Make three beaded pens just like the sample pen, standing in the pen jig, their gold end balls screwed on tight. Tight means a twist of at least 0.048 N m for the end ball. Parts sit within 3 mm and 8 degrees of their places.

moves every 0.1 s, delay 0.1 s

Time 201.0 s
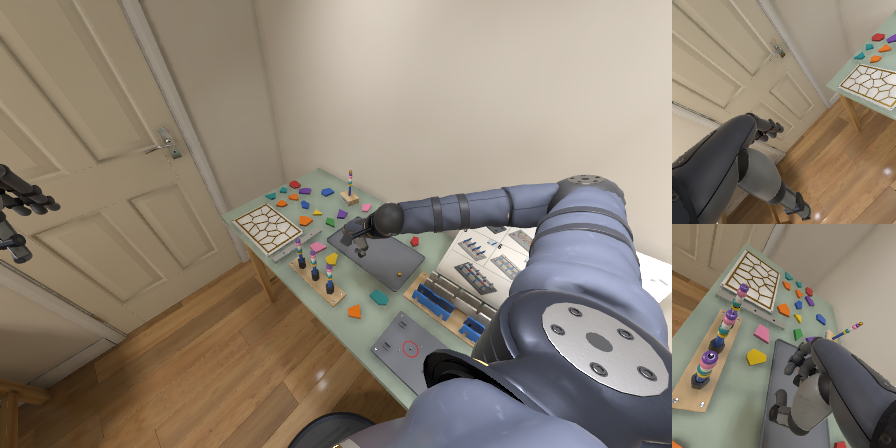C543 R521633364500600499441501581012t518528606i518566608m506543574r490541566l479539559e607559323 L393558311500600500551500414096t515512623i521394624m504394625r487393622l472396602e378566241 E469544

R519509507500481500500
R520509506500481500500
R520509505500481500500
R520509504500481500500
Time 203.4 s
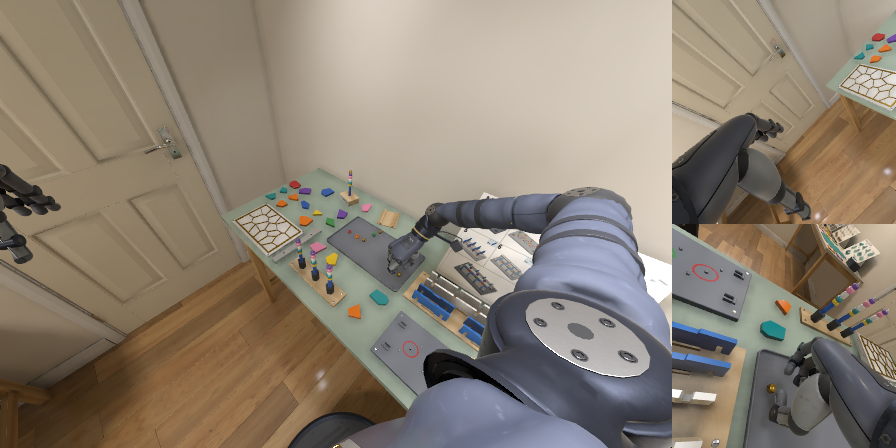C543 R558658362500600500410500457012t518528606i518566608m506543574r490541566l479539559e608563322 L393558311500600500551500414096t515512623i521394624m504394625r487393622l472396602e378566241 E469544

R501508500
R501515499
R501516499
R500513500
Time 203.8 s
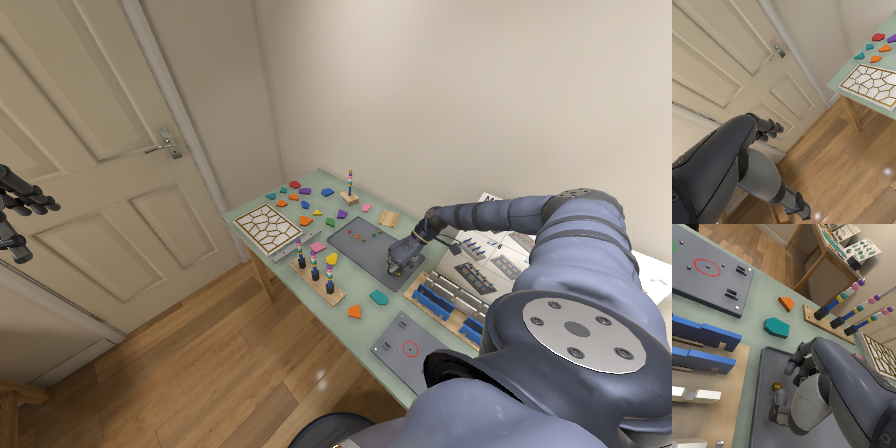C543 R558664361500600500409500458012t518528606i518566608m506543574r490541566l479539559e607564323 L393558311500600500551500414096t515512623i521394624m504394625r487393622l472396602e378566241 E469544

R500511500
R500510500
R500506500
hold
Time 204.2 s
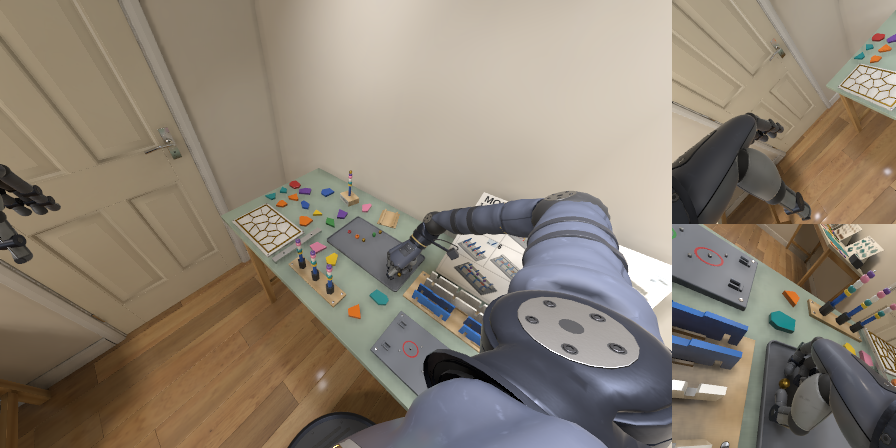C543 R558667361500600500409500457012t518528606i518566608m506543574r490541566l479539559e605567324 L393558311500600500551500414096t515512623i521394624m504394625r487393622l472396602e378566241 E469544

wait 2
Rt499505500i500495500
hold
Rt500504500i501495500
Ri501495500
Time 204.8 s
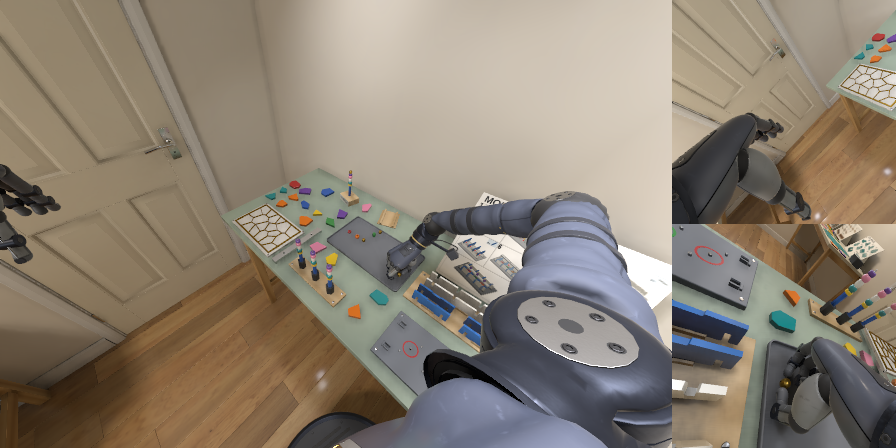C543 R558667361500600500409500458006t517532606i518562608m506543574r490541566l479539559e605566324 L393558311500600500551500414096t515512623i521394624m504394625r487393622l472396602e378566241 E469544

Ri500495500
Rt500498500i500499500
Rt500500498i500498498m500500499r500500499l500500499
Rt500502498m500500497r500500497l500500497
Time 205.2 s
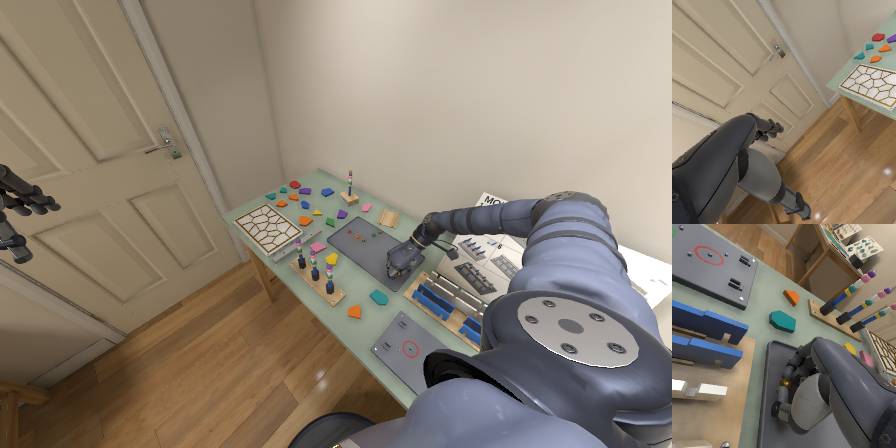C543 R558667361500600500409500458005t517532607i518559608m506543574r490541566l479539559e605566324 L393558311500600500551500414096t515512623i521394624m504394625r487393622l472396602e378566241 E469544

Rt501504498i501497498l501500497
Rm500500497r500500497
Rt500502500i500497499m500500497r500500497l501501498
Ri500496499m500500497l500501498
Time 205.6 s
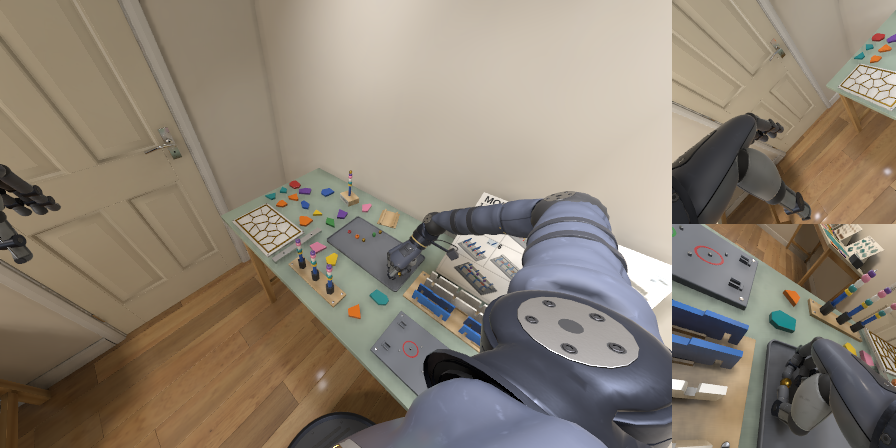C543 R558667361500600500409500458002t518534605i519558607m506544570r490541562l479539556e605566324 L393558311500600500551500414096t515512623i521394624m504394625r487393622l472396602e378566241 E469544

Rt500502500m500500497r500500497l500501498
Rt500503499m500500497l500501498
Ri501496498r499501498
Rm500501498l500501499
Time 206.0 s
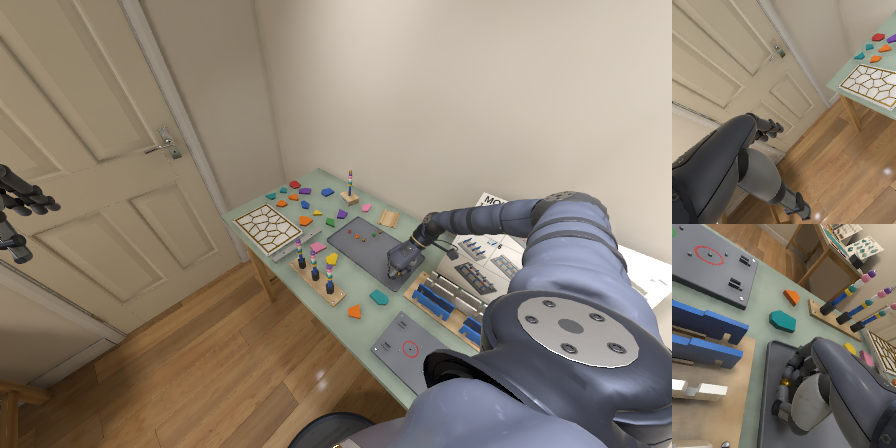C543 R558667361500600500409500458002t518534606i518558608m506544566r490541559l479541553e605566324 L393558311500600500551500414096t515512623i521394624m504394625r487393622l472396602e378566241 E469544

hold
R499493500r500501499
R499482500500498500500
R493471501500493500500
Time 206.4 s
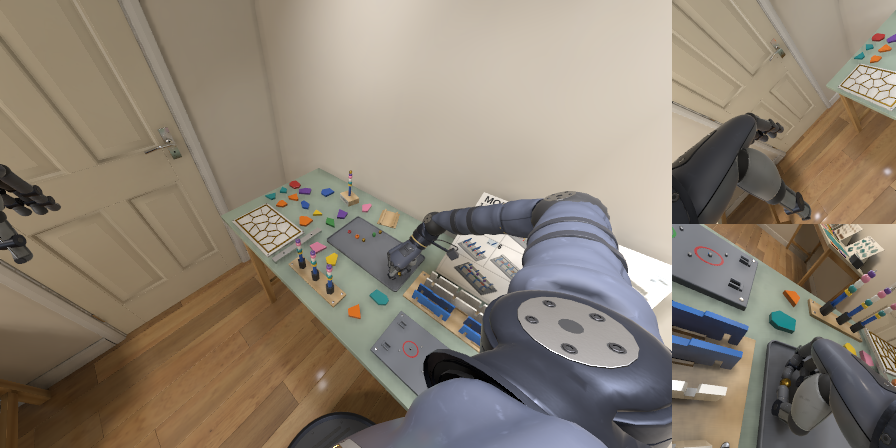C543 R558665361500600500410500457003t518534606i519558608m506545565r490542558l478541553e606565323 L393558311500600500551500414096t515512623i521394624m504394625r487393622l472396602e378566241 E469544

R481463502500487500500
R469462503500483500500e490490511
R461467504500481500500
R456471505500481500500
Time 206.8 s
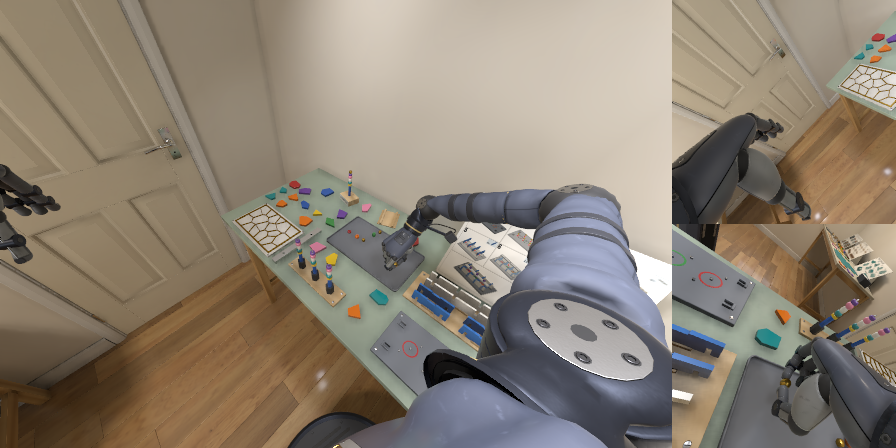C543 R549650363500600500420500440003t518534606i519558608m506545565r490542558l479541553e603561327 L393557311500600500551500414096t515512623i521394624m504394625r487393622l472396602e378566241 E469544

R454475505499481500500
R453478505499481500500
R452480505500481500500
R451481504500482500500
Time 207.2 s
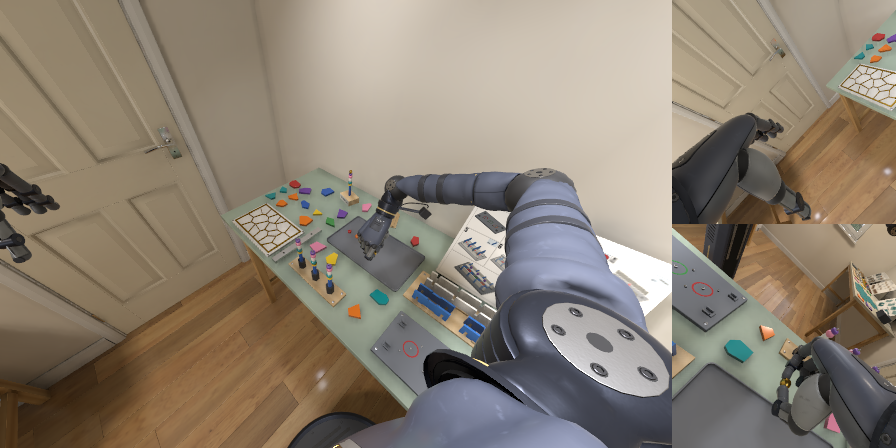C543 R529640365500600500440500420003t518534606i519558608m506545565r490542558l479541553e588561337 L393557311500600500551500414096t515512623i521394624m504394625r487393622l472396602e378566241 E469544

R450481505500482500500e450495522
R451483505500481500500
R451483505500481500500
R450484504500481500500
